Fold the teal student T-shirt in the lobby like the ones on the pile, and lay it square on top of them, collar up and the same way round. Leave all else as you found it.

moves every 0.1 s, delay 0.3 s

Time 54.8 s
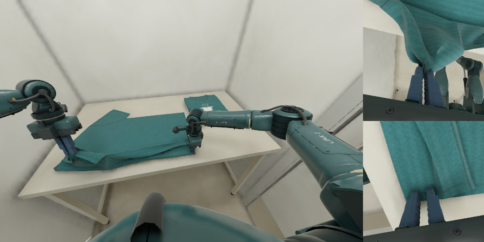C541 R514635349500600500481500598012e579559317 L402592313505596474598500520005e373535257 E489541

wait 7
L501501496501500500500
L502501490502500500500
L503502482504500501500
L504504477504500501500
L505506475505501500500
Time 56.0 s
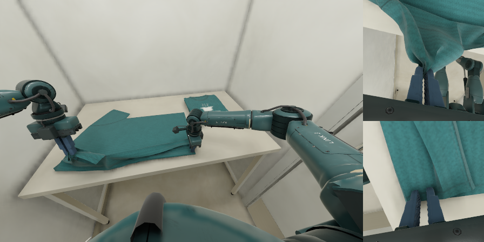C541 R514635349500600500481500598012e579559317 L402592312505597475598500520005e373536256 E489541

L505508474505501500500
L505510474505500501500
L505512475504500501500
L505514477504500500500
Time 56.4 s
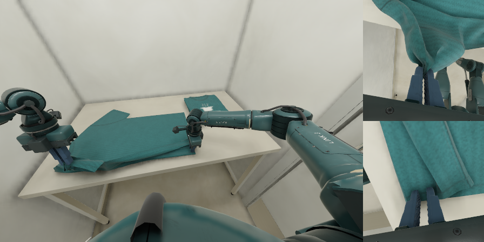C541 R514635349500600500481500598012e579559317 L404594303504598481598500519005e369537246 E489541

L504516479504500500500
L503513484503500501500
L502509490502500500500
L501504496
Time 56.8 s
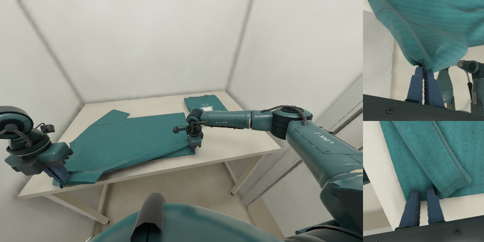C541 R514635349499600500481500598012e579559317 L406599292502599488598500519005e366539235 E489541

L500501498500500500500
L500500500
hold
hold
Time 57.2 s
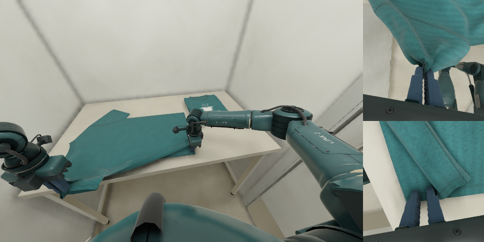C541 R514635349500600500481500598012e579559317 L407603288502600492598500519005e365540229 E489541

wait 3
L499497503499500500500
L499494507498500500500
L498490513496500500500
L496486517495500499500e504493520
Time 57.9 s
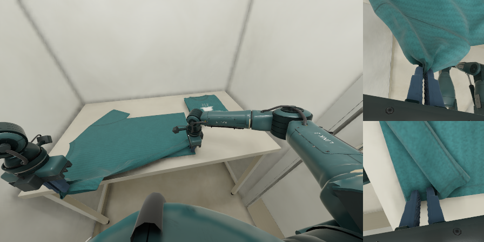C541 R514635349500600500481500598012e579559317 L407603288502600492598500519005e366540230 E489541

L495485519495500499500
L495486520494500499500
L496489521494500499500
R500502500 L495491522494500499500
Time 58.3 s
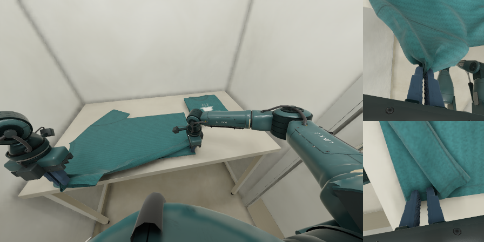C541 R514636349500600500481500598012e579559317 L405598293503599486598500519005e367538238 E489541

L495494523494500499500
L495497523495500500500
L494500523495500500500
L493502524495500499500
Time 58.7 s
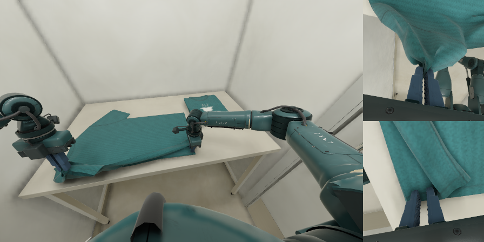C541 R514636349500600500481500598012e579559317 L403594303505597477598500519005e370537249 E489541

L493503525496500499500
L493503525496500500500e514498525
L493504524496500500500
L493505525496500499500
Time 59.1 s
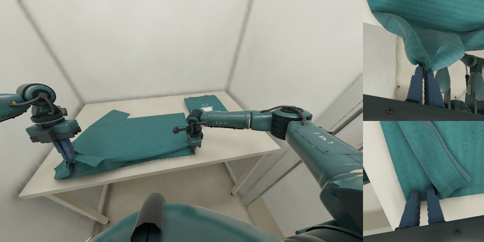C541 R514636349500600500481500598012e579559317 L401594313506595469598500519005e374537260 E489541

L493506523496500499500
L493506522497500500500
L494509522501500501500
L494513521504500501500
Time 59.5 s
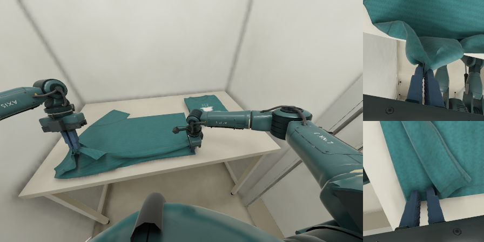C541 R514636349500600500481500598012e579559317 L397596324508592463598500519005e382538272 E489541

L493516521506500502500
L493519521507500502500
L494521520507500501500
L494522518507500501500
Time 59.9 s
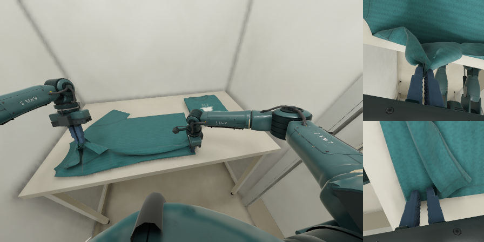C541 R514636349500600500481500598012e579559317 L395600333507593464598500520005e388540278 E489541

L495522516507500502500
L494522515507500502500
L495523513507501501500
L496523512507500501500
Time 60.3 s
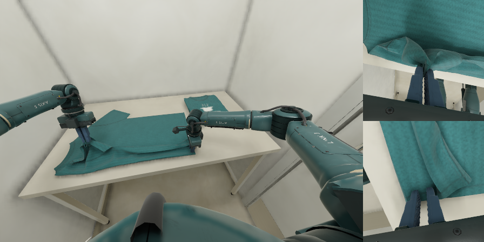C541 R514636349500600500481500598012e579559317 L392610341505596474598500520005e391545281 E489541

L496523510507500501500
L497522508506500501500
L497517506504500501500
L499512504503500501500
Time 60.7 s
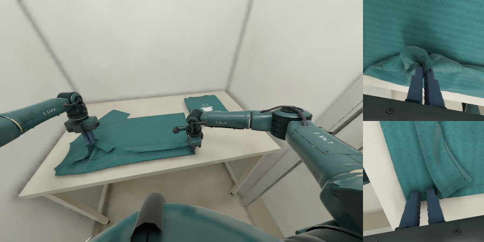C541 R514636349500600500481500598012e579559317 L390618345503598482598500519005e393548282 E489541

L500506502
hold
hold
hold
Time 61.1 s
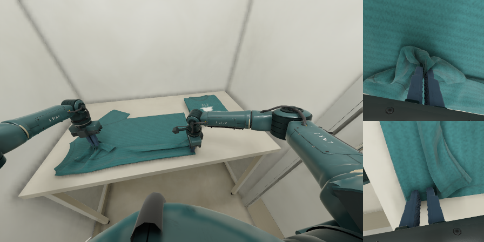C541 R514636349500600500481500598012e579559317 L389626348502599489598500519005e393552282 E489541

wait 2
R501501499 L500501501501500500515
R502501499 L500501501501500500530
R503502499 L499501501501500500500
R504502499 L499501502502500500534
R505502499 L500502502
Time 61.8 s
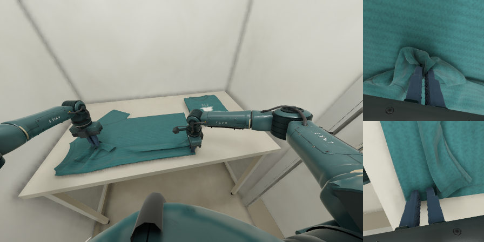C541 R514636349500600500481500598012e579559317 L389626348502599490598500519011e393552282 E489541

R506502499 L500502502502500500500
R506502499 L500502502
R506502498 L500502501502500501500
R505502498
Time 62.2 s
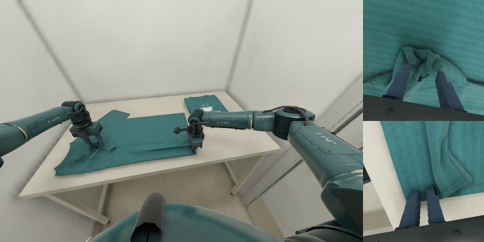C541 R516636349499600500481500598012e581559317 L389627349502600493598500519050e392552281 E489541

R504502499 L499500501501500500500
L500500501
hold
hold
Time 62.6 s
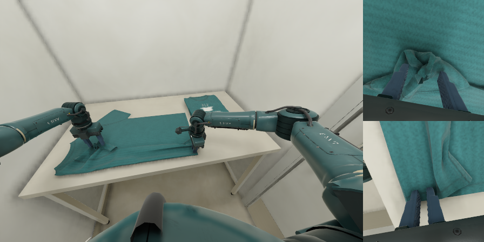C541 R517636348499600500481500598012e582559316 L389627350501600495598500519049e391552280 E489541

hold
R501497500
R502491500
R501486500
R501484500500500499500
R501485500
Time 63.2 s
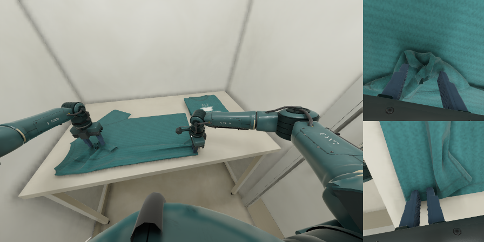C541 R517635348500600500481500598012e583558316 L389628350501600495598500519049e391552280 E489541

R500487500
R500492500
hold
hold
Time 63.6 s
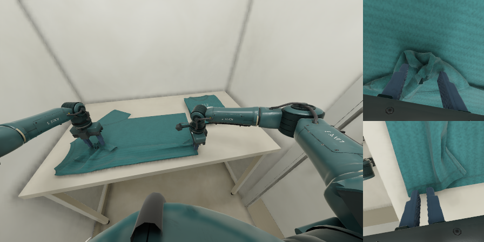C541 R518628348500600500481500598012e584555316 L389628350501600495598500519049e391552280 E489541

L500498499500497500500
L500495498501493500500
L500492497502489501500
L501490496502486501500
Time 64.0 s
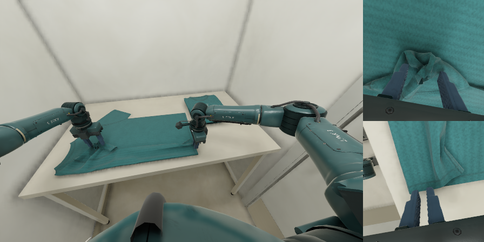C541 R518627348500600500481500598012e584554316 L389628350501600495598500520049e391552280 E489541

L501490495502485501500
L501492495502485501485
L501495495502484500500
L501498496501483500471e495494495
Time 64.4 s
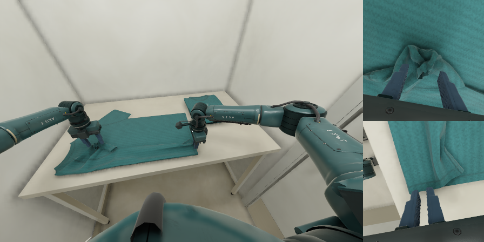C541 R518627348500600500481500598012e584555316 L389624348501600498593500537049e387549276 E489541

L500499496501483500500
L501500496501483500476
L501501496501483499500
L501501496501482499500
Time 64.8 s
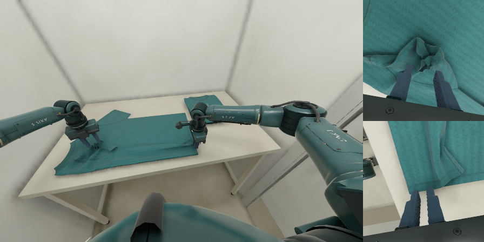C541 R518627348500600500481500598012e584555316 L389622346500600500581500558026e384547273 E489541

L501500496500482500500
L500500496500483500500
L500501496501482499500
L500502495501482499500
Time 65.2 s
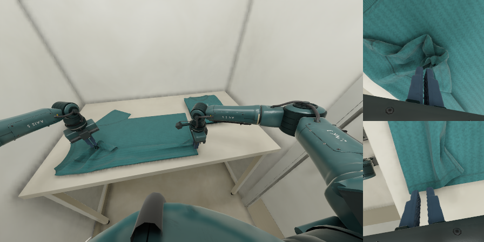C541 R518627348500600500481500598012e584555316 L390622345500600502563498578004e382547271 E489541

L501502495501482500500
L501502496501483500500
L500502497501483500500
L500503497501482499500
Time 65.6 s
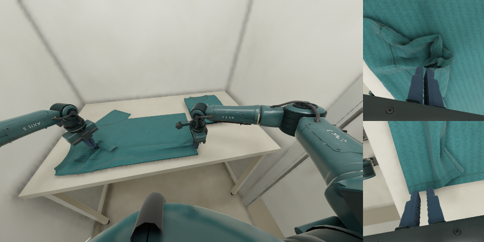C541 R518627348500600500481500598012e584555316 L390622343501600503543497590004e381547270 E489541

L500503496500482499500
L500503496500482500500
L500504497501482500500
L500505497501483500500
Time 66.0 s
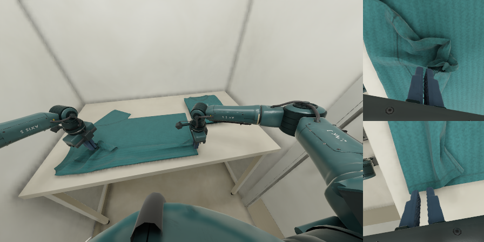C541 R518627348500600500481500598012e584555316 L390624341500600504513496599004e379548267 E489541

L500504497501487500500
L501503498500490500500
hold
L500501500500499500500
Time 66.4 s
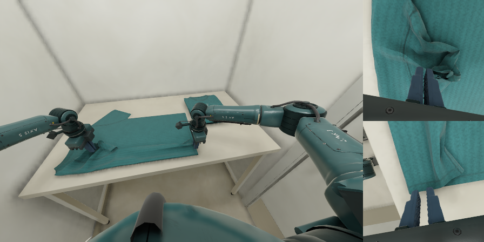C541 R518627348500600500481500598012e584555316 L390625340499600505488495599004e379548266 E489541

hold
hold
L501504500
L501508501
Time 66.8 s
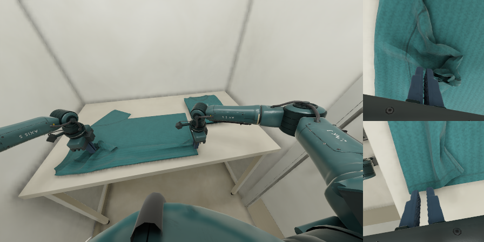C541 R518627348500600500481500598012e584555316 L390626339499600505481495598004e379548266 E489541

L502511501
L502512501
L502512501501500499500
L501510501
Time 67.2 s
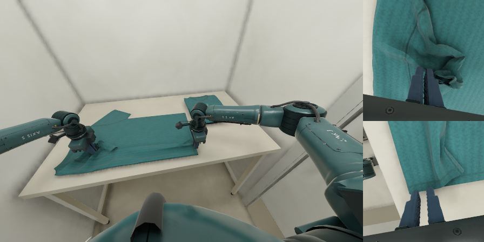C541 R518627348500600500481500598012e584555316 L391629339499600505481495598004e379550267 E489541

hold
hold
L500500500
L500501500
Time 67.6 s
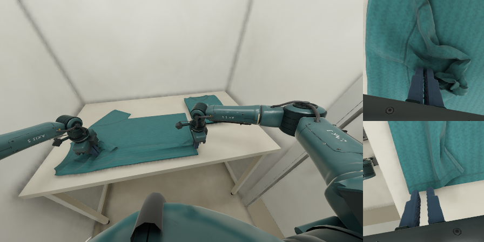C541 R518627348500600500481500598012e584555316 L391633340499600506481494598004e380552267 E489541

hold
hold
hold
hold
L500501500
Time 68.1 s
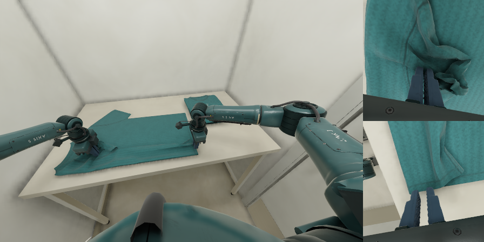C541 R518627348500600500481500598012e584555316 L391633340499600506481494598004e380552267 E489541

L500502500
L500503500
L500503500
hold
L500502500
hold
